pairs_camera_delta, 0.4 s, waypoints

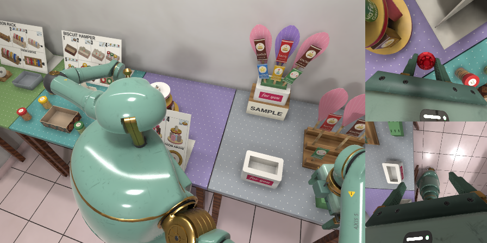R 371 220 648, 6 61 79, -3 79 -61, 110. L -288 -98 1297, 17 76 63, -91 37 -20, 41. Base. Camera 1049, -6 -61 -79

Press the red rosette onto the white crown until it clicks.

R: position x=+1 y=+0 z=+1 | L: position x=+90 y=-84 z=-106 rotation rx=-0.3 ry=+0.9 rz=+1.4 grip=-8 | base forward=+0 left=+0 turn_left=+0.0
